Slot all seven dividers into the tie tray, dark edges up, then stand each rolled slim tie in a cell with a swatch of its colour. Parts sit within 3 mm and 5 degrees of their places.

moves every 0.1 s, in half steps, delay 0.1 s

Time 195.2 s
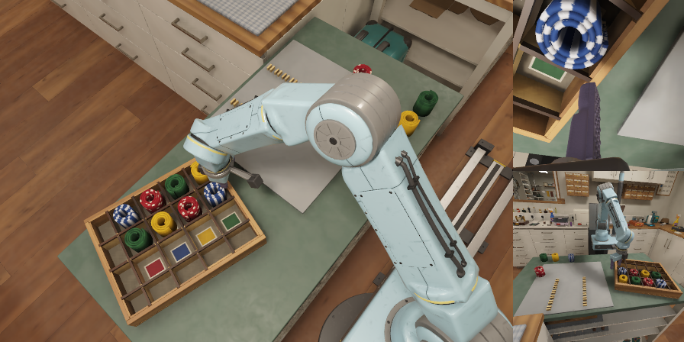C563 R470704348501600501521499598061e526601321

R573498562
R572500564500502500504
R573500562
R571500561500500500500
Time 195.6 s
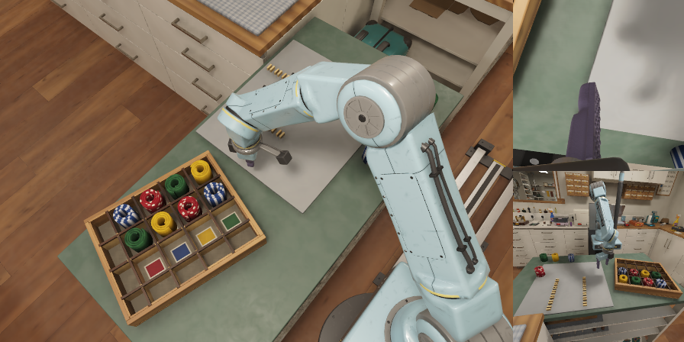C563 R486704362501600501522499598066e537600326

R570500563
R571500566
R569500565e551512528
R569500565
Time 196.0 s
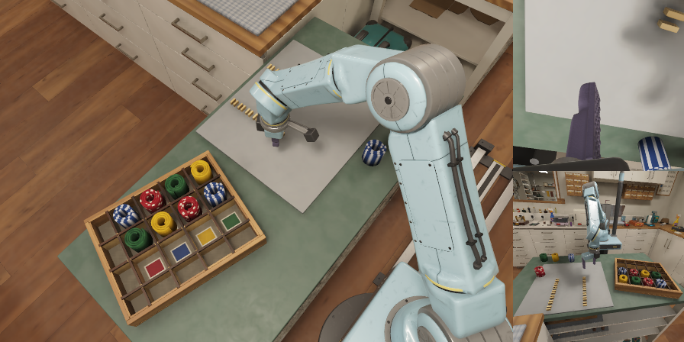C563 R501703376500600501521499598065e548601332

R572500564500500500503
R572500564
R570502563500500500497
R570502563
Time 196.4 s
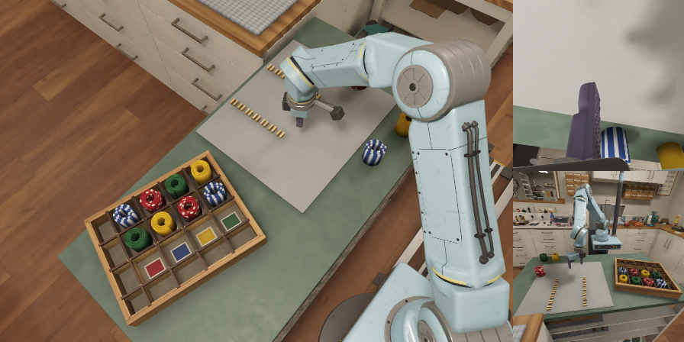C563 R517704390500600500521500598065e558605338

R570500563
R572500564
R572500564
R572500564
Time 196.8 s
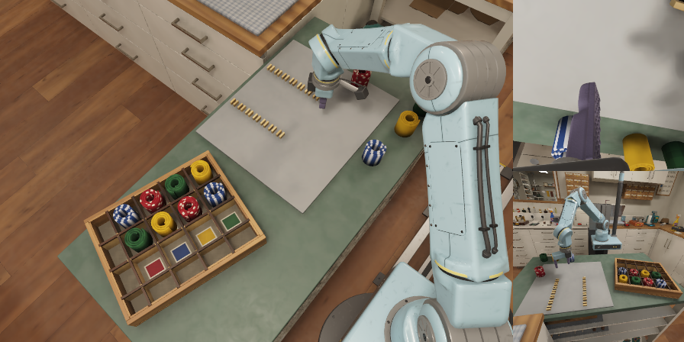C563 R533704404500600500521500598064e566610343

R572500564500500500504
R572502564
R572502564
R571502561502500501497
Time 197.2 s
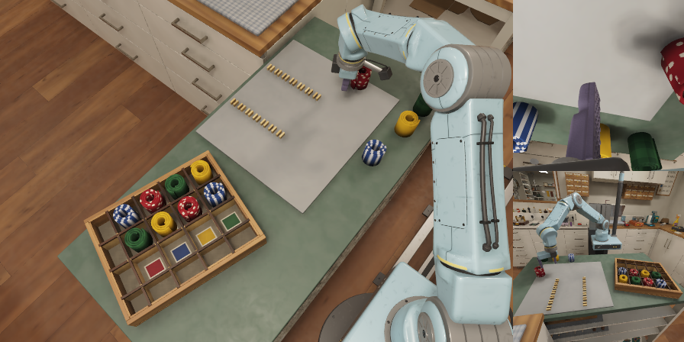C563 R549704418500600500521500598068e573619348

R562504552
R547508539
R524518522
R508524507
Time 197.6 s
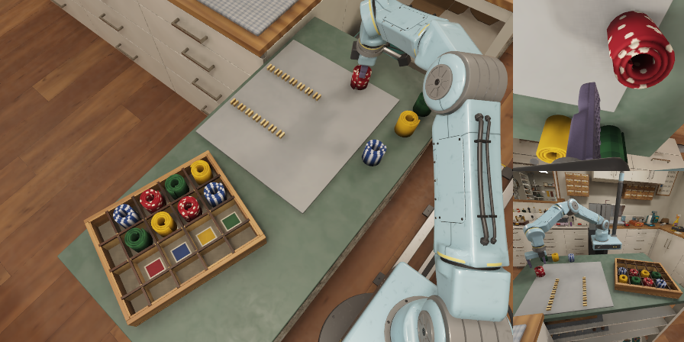C563 R559706427500600501521500598065e576627352

R501516503
hold
hold
hold
R499508497
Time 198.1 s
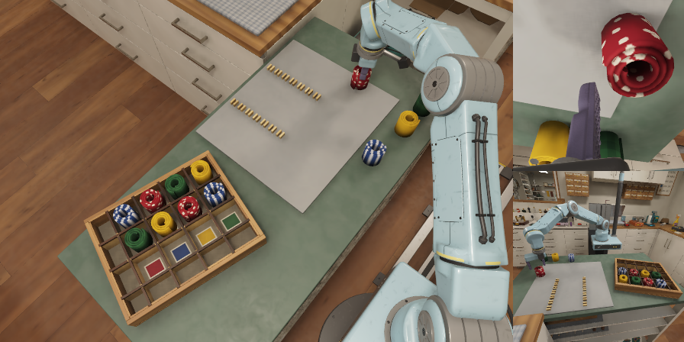C563 R559708427500600501521499598065e576628352

R499516497
R500520500
R502520505
R502516507
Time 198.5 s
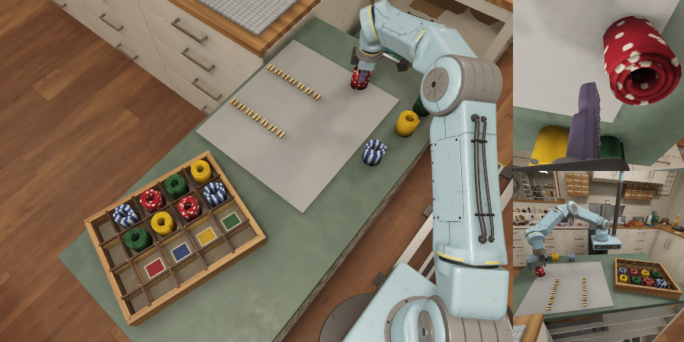C563 R559711427500600501521499598065e576630353

R500512504
hold
hold
R499500502500500500483
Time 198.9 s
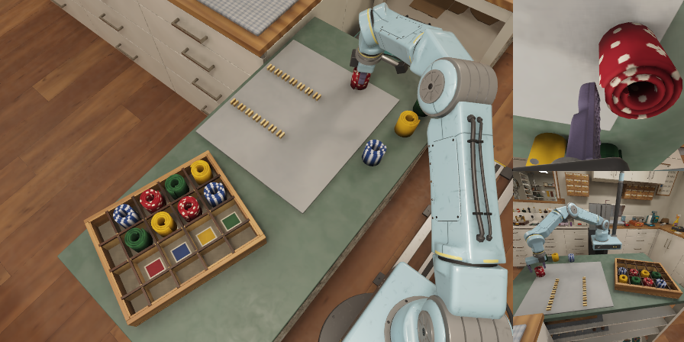C563 R560713428500600501521499598065e576632354

hold
R500500500
hold
hold
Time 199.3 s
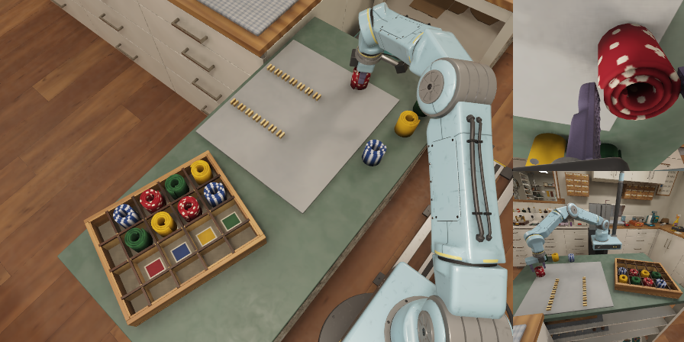C563 R559714428500600501521499598053e576632354

hold
R500500500500500500493
hold
hold
hold
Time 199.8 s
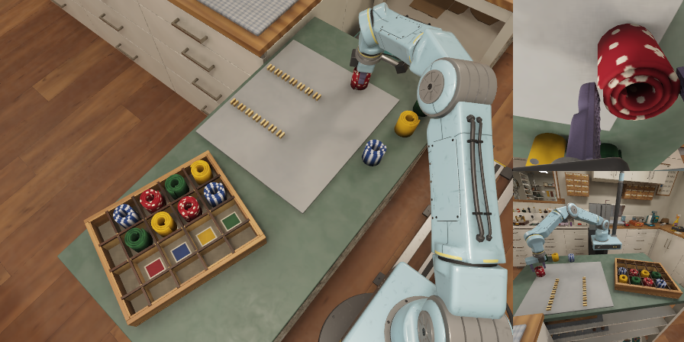C563 R559714428500600501521499598053e576632354

hold
R500482500
R500462500e505482493
R500440500
R499432497
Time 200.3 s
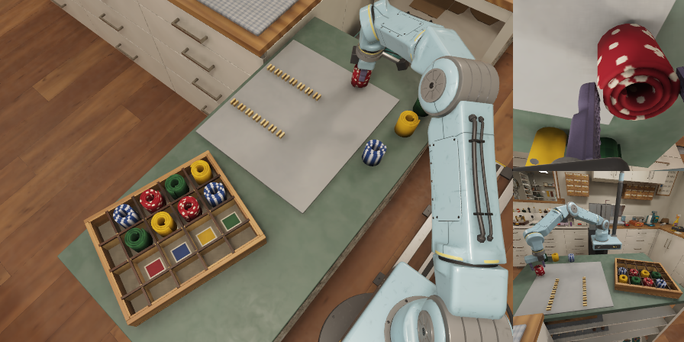C563 R560708428500600501521499598053e577628353

R485430488
R471442474
R451468453
R436490437
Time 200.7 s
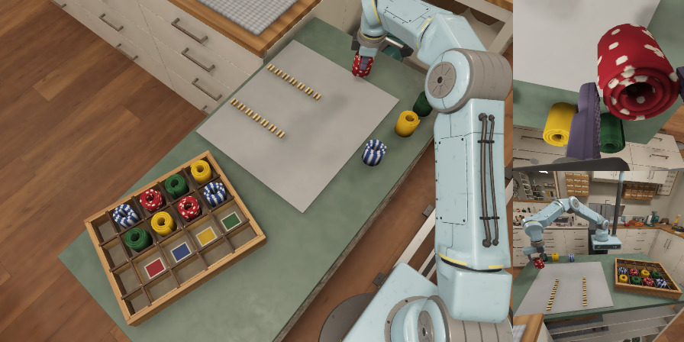C563 R555694424500600501521499598053e574617347

R430500430
R428500430e477454470
R430498430
R432498431
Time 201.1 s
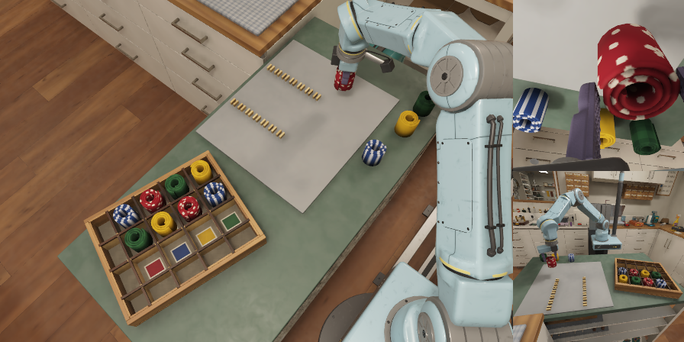C563 R540694409500600501521499598053e569607340

R431500429
R430500430
R428498430
R430498430
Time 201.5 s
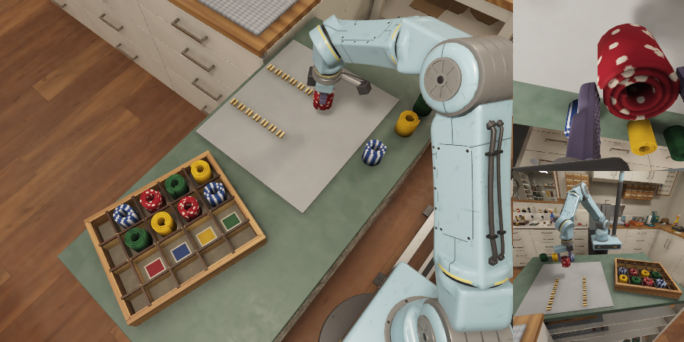C563 R524694393500600501521499598053e561599334

R430500430e466482476
R431500433
R432500433
R430498430
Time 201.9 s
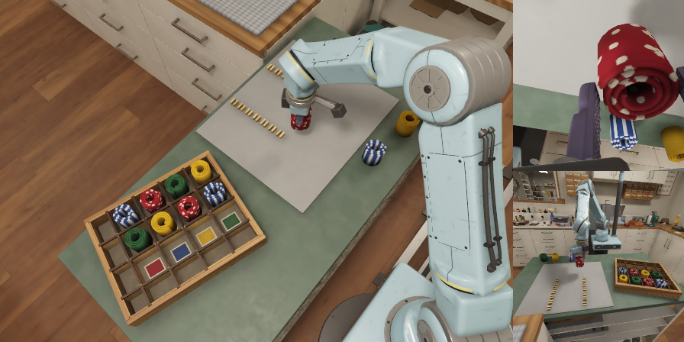C563 R509694378500600501521499598053e553595328

R430498430
R430500432
R428500432
R428502432
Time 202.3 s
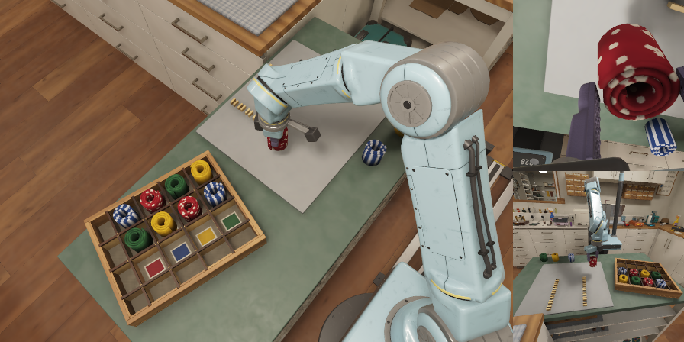C563 R493694363500600501521499598053e543593322

R428500432e457500479
R430500432
R430502432
R430502430
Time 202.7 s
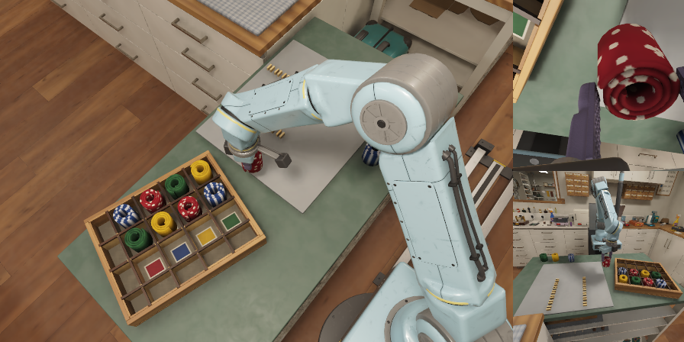C563 R477694348500600501521499598053e533593317

R430500430
R430500430
R430502430
R430502430
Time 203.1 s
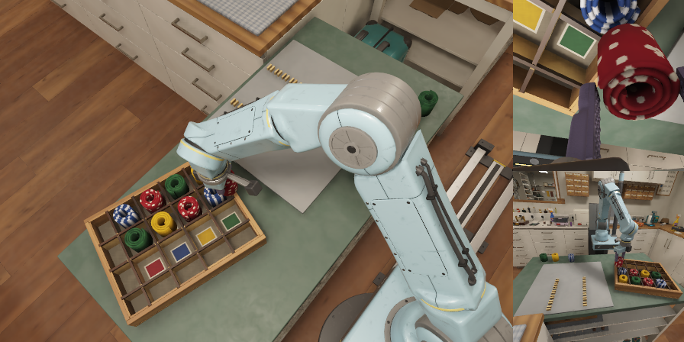C563 R462694332500600501521499598053e522595310

R431500433
R430500432e452520475
R428500430
R430498430
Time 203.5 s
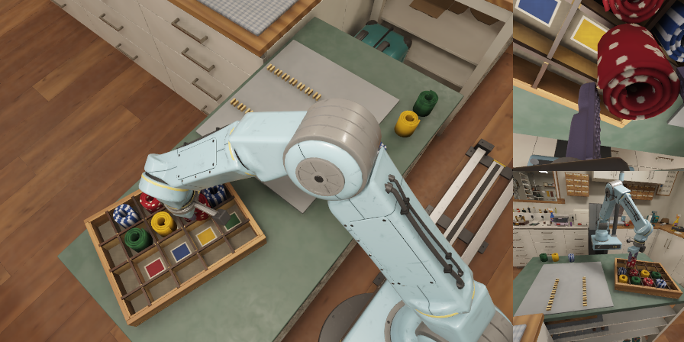C563 R446694317500600501521499598053e512599304

R428498430
R428500432
R430502432
R433504434
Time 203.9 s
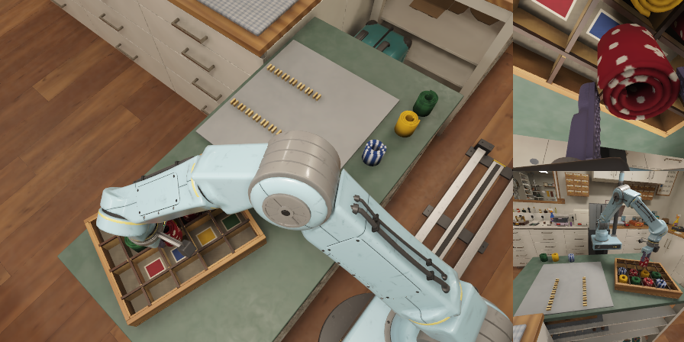C563 R430694302500600501521499598053e500605295

R447524448
R465546467
R482560485
R496562494
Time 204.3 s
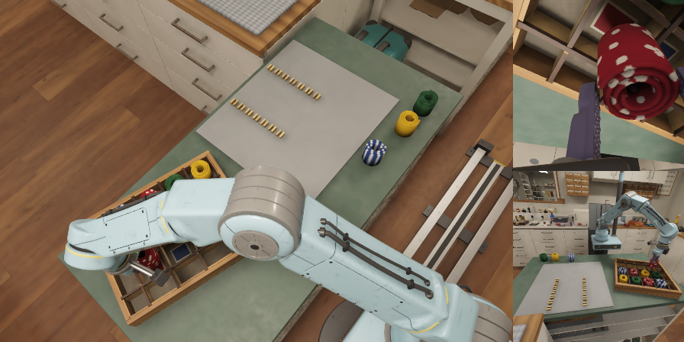C563 R420701292500600501521499598053e492613291

R501552498
R499536502
R499518502
R500506500
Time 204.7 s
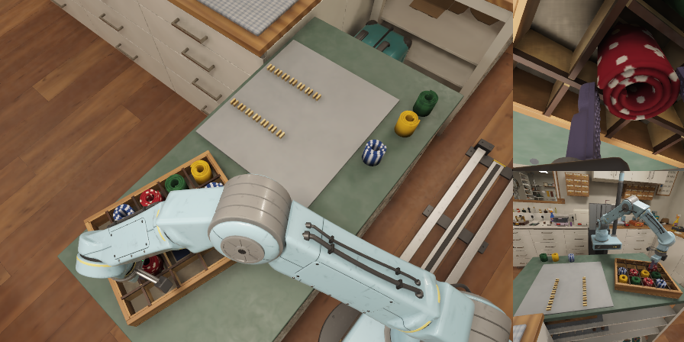C563 R420711291500600501521499598053e489618292

hold
hold
R500502500
R500506500
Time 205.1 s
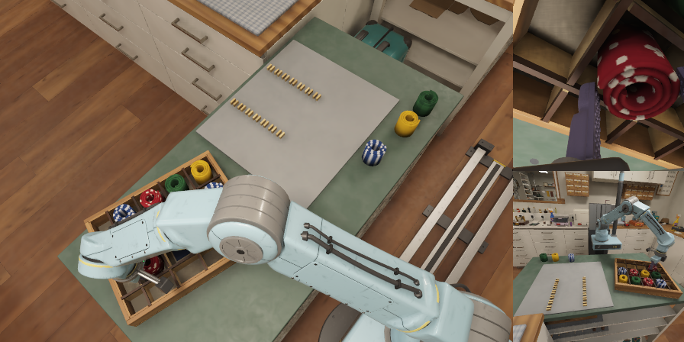C563 R420712291500600501521499598053e489618292

R500506500e497508507
R500504500
hold
hold
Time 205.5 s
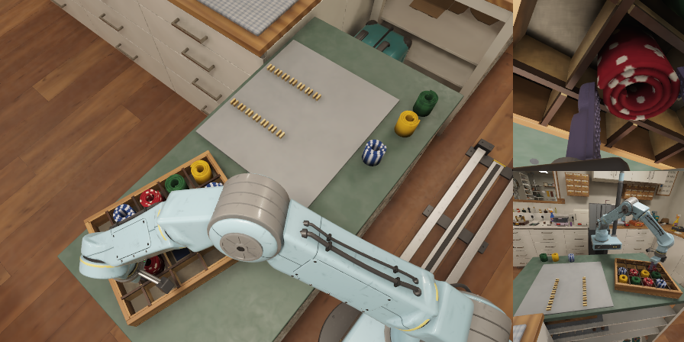C563 R420713291500600501521499598053e489619293

hold
hold
R500502500500500500515
R500502500500500500508
R500500500
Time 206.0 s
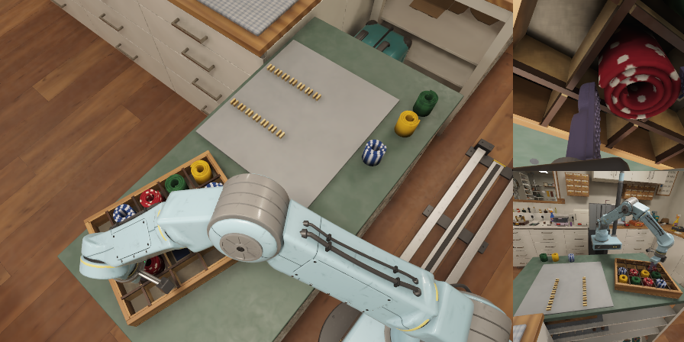C563 R420713291500600501521499598064e489619293

hold
hold
hold
R499496497
R498490495
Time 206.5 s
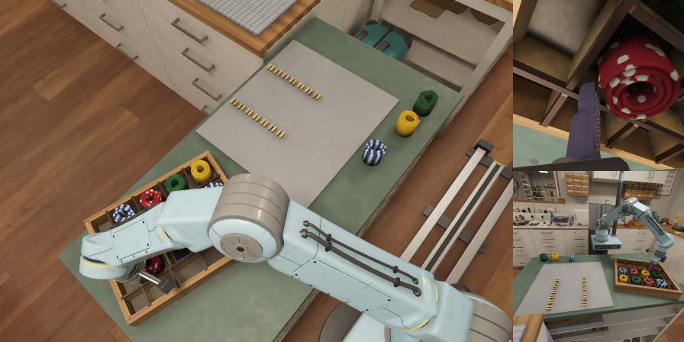C563 R420713291500600501521499598061e489619292

R500478496
R502466501
R516462508
R534466517
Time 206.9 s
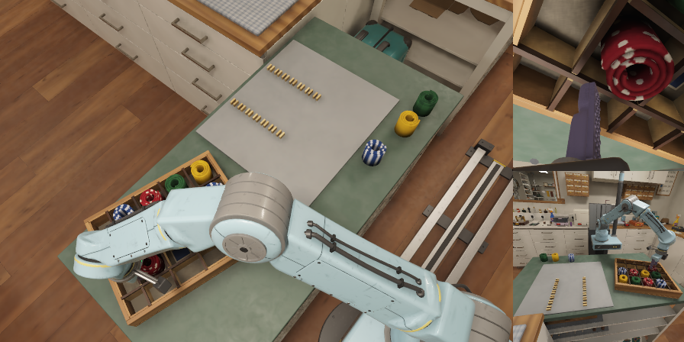C563 R421706291500600501521499598061e492614292

R559480531
R579494541
R586500544
R586500544
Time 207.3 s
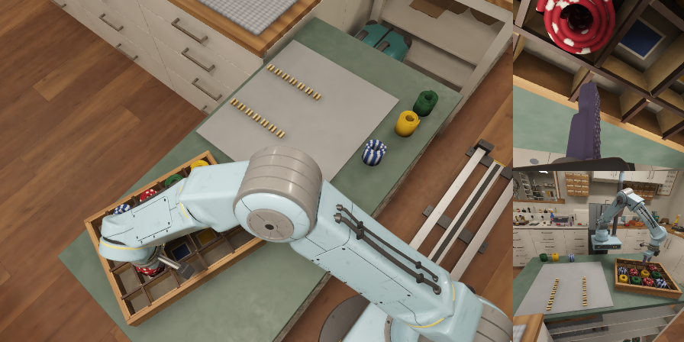C563 R437704299500600501521499598061e502604297

R584500543
R585500546501500498505
R585500548
R583498545
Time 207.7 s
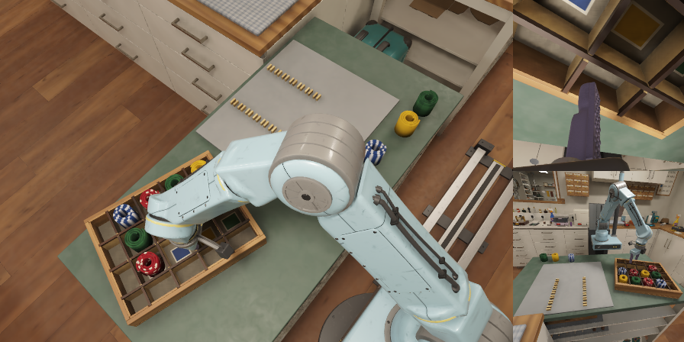C563 R455704309500600501521499598066e514596303

R585498546500500500497e558474529
R585500546
R585502546
R585502546
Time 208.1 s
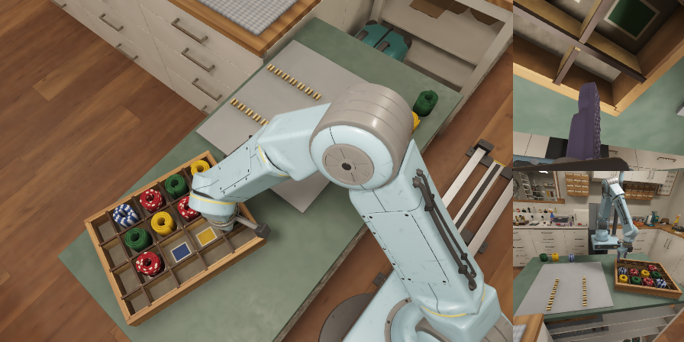C563 R474704319500600501521499598063e526591308

R585500546
R585500548
R583500545
R583500545
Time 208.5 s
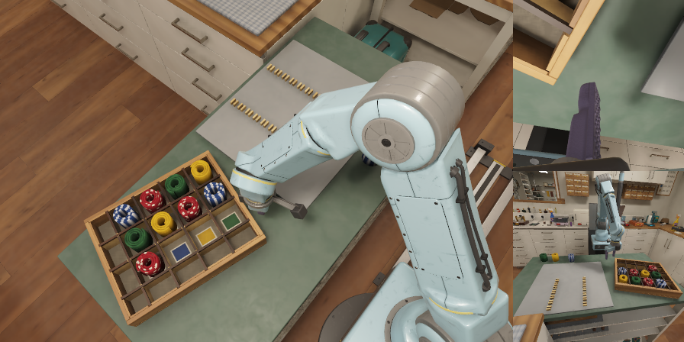C563 R493704329500600501521499598063e538587312

R585500546
R585500546498500499505
R583500545
R585500548
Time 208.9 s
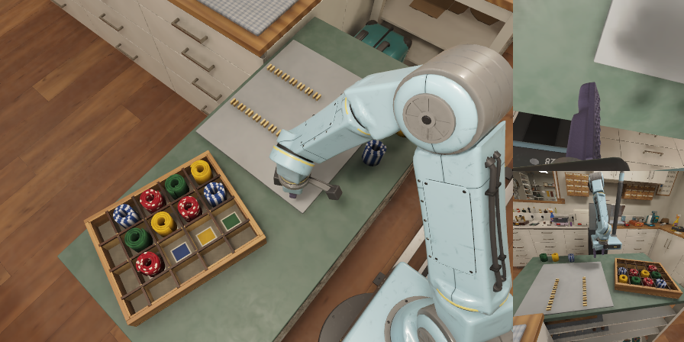C563 R512704339500600500521500598068e551585315

R585500546501500498497
R588500544
R586500544
R587500546
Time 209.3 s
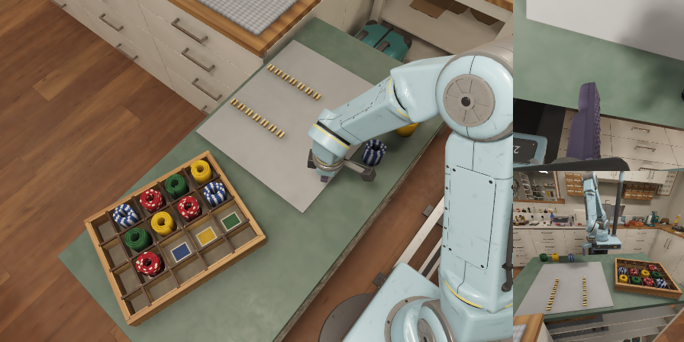C563 R531704349501600500521500598065e563585318

R585500546e566506512
R583498545
R585498546
R580502544
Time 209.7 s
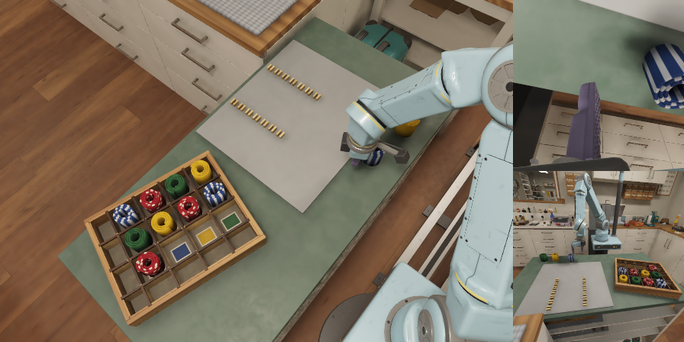C563 R550704359501600500521500598065e577586320

R564512533
R543522521
R520526510
R507528505
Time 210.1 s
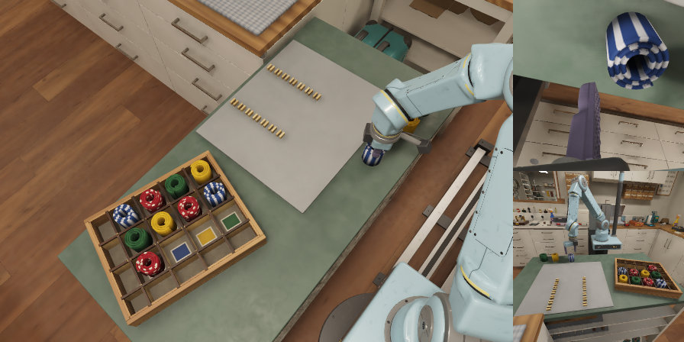C563 R560708365501600500521500598065e583590324

R500518500
hold
hold
hold
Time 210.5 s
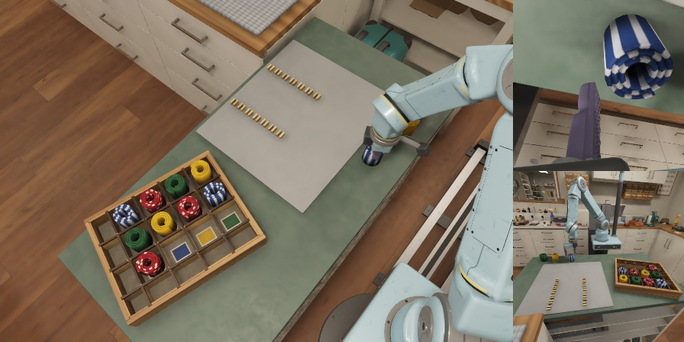C563 R560710365501600500521500598065e583591325

R499508502
R499518504
R499524504
R500522504
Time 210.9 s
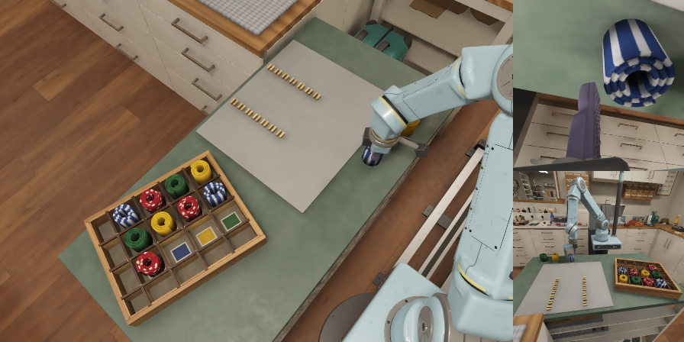C563 R560713365501600500521500598065e582593328

R502516505
R502510505
R501504503
hold
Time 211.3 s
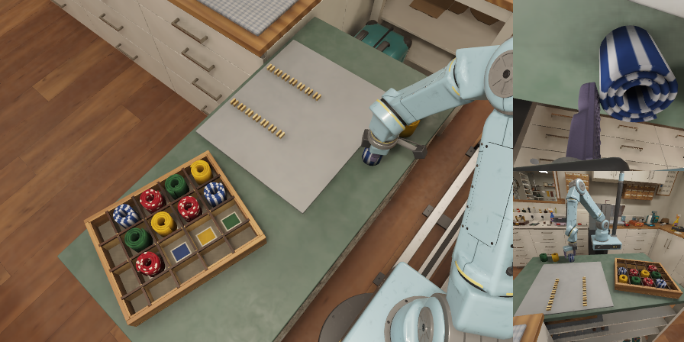C563 R561716366501600500521500598065e582595329

R500502500502500501483
hold
hold
hold
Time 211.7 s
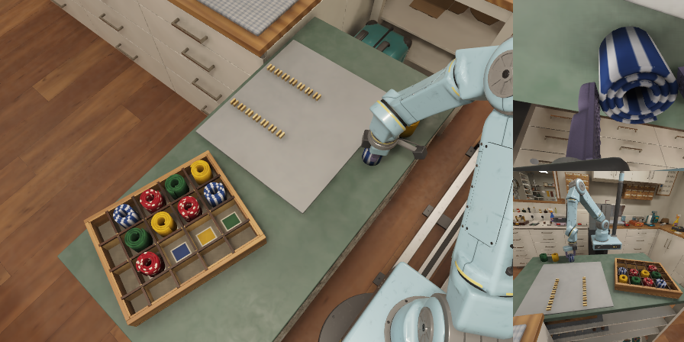C563 R561716366500600501521499598053e582595329

hold
R500498500500500500493
hold
R500500500500500500504
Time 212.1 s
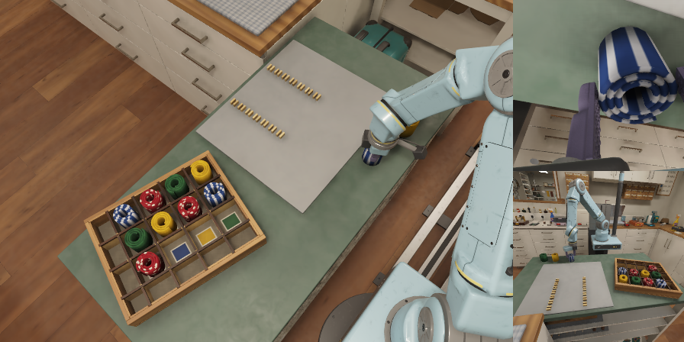C563 R561716366501600501521499598053e582595329

hold
hold
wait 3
R500484500
R500464500
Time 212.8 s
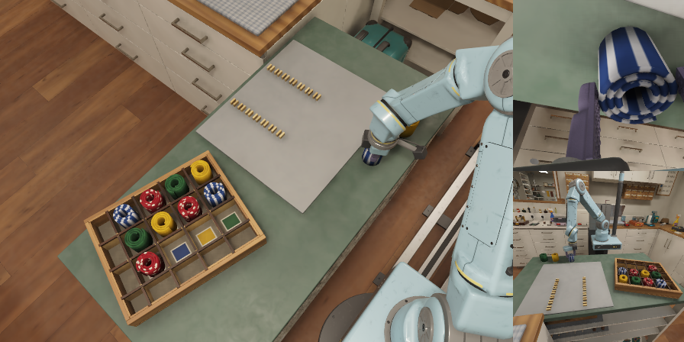C563 R561716366501600501521499598053e582594329

R500444500
R498432499
R491426496
R482430491
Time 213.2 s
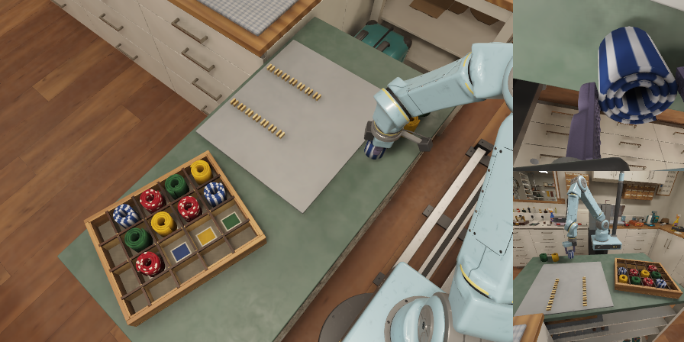C563 R560702366501600501521499598053e584586319

R457454477
R434480466
R418494458
R416498457
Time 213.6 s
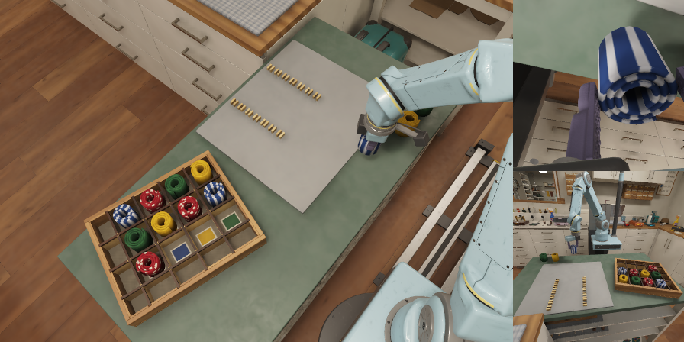C563 R549694360501600501521499598053e576581314

R416500457
R416502457e458498499
R418500458
R418500456
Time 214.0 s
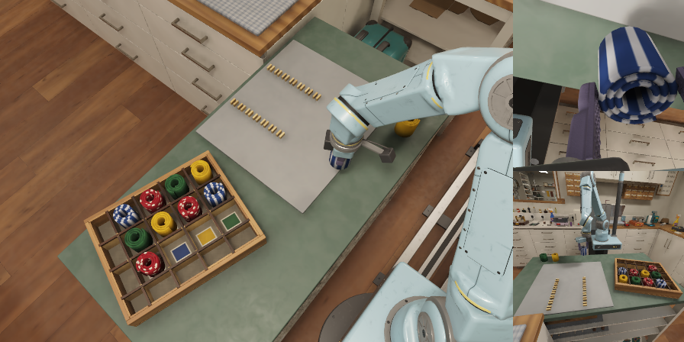C563 R530694351501600501521499598053e566581312

R417500455
R417500455
R416500457
R418502458
